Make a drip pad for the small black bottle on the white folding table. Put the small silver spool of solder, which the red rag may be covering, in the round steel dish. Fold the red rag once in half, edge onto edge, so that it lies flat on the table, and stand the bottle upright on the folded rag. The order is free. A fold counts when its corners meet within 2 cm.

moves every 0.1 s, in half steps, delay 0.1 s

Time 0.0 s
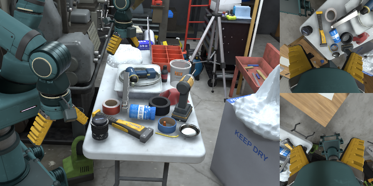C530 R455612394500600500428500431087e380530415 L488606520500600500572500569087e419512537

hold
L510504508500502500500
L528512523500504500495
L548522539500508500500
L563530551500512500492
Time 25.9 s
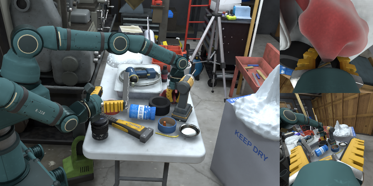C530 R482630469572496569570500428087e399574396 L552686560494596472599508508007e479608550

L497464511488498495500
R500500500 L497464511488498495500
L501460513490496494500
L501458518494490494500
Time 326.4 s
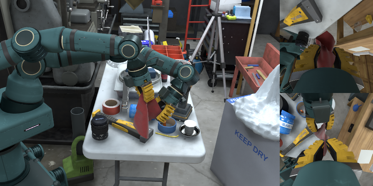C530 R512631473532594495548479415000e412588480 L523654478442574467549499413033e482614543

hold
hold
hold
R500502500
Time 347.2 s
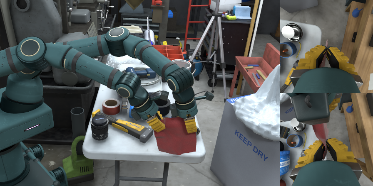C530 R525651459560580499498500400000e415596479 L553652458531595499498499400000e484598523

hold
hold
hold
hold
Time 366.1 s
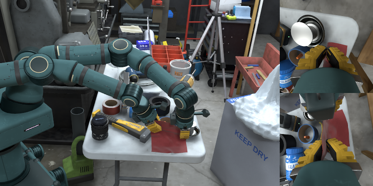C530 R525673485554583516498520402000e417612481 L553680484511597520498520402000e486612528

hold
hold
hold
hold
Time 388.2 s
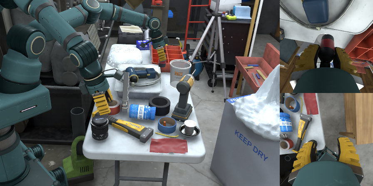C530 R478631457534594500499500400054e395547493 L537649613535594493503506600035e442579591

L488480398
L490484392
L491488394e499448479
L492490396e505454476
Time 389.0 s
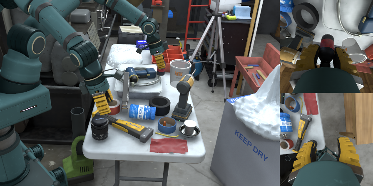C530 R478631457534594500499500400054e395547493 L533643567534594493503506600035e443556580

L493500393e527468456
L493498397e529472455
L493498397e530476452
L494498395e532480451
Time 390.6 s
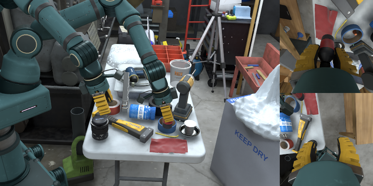C530 R478631457534594500499500400054e395547493 L536660480534594493503506600035e479568538

L509554488e519548489
L507544496
L503522498
hold
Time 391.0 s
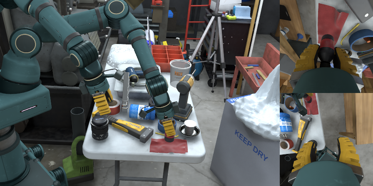C530 R478631457534594500499500400054e395547493 L538672478534594493503506600035e482576536

R500500500 L500498500
hold
L500502500
L500512500503500501500
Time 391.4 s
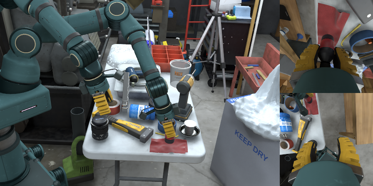C530 R478631457534594500499500400054e395547493 L538672478534594493503506600035e482576536

L501520502504500500500
L501524502504498500500
L501520502504498500500
L500514500
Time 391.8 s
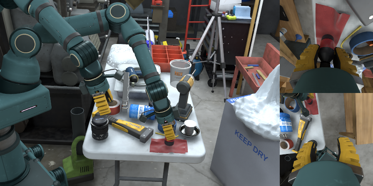C530 R478631457534594500499500400054e395547493 L538676478534594496503504600035e483579534

L500510500
L500506500
L500504500
hold
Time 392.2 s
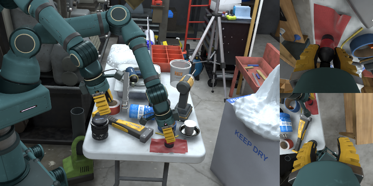C530 R478631457534594500499500400054e395547493 L538678478534594497502503600035e483580534

hold
hold
L500500500
L500502500500500500522
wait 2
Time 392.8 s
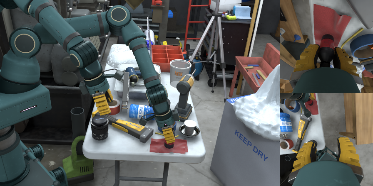C530 R478631457534594500499500400054e395547493 L538678478534594497502503600035e483580534

hold
hold
hold
hold
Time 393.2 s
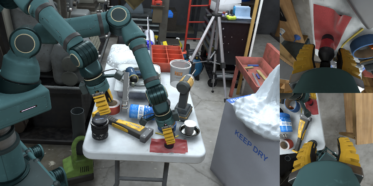C530 R478631457534594500499500400054e395547493 L538678478534594496502503600055e483580534

hold
L498496501
L494482501
L488466500
L484456500
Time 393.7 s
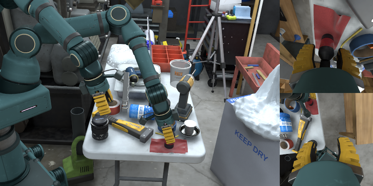C530 R478631457534594500499500400054e395547493 L537676478534594496503503600055e482576534

L482450501e486462515
L479442503
L474434506
L468424505
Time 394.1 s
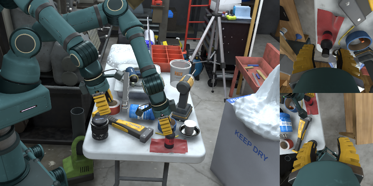C530 R478631457534594500499500400054e395547493 L533664478535594496502503600055e478565537

L468422505
L474434506e470450516
L481458504e479470512
L492482502
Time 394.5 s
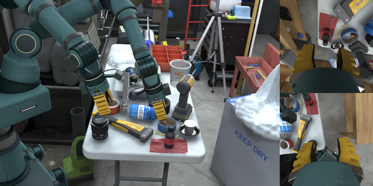C530 R478631457534594500499500400054e395547493 L527648480535594496502503600055e472554540

hold
L502500499
hold
hold
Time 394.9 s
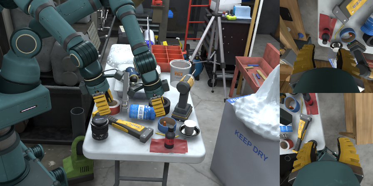C530 R478631457534594500499500400054e395547493 L526647480534594496502503600055e471554540

hold
hold
L500500500
hold
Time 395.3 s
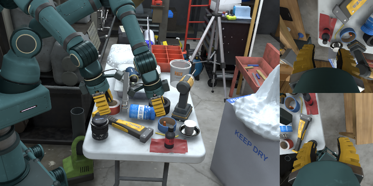C530 R478631457534594500499500400054e395547493 L526647480534594496502503600055e471554540

hold
hold
hold
hold
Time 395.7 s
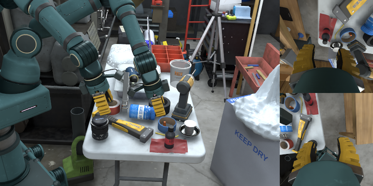C530 R478631457534594500499500400054e395547493 L526647480534594496502503600055e471554540

done
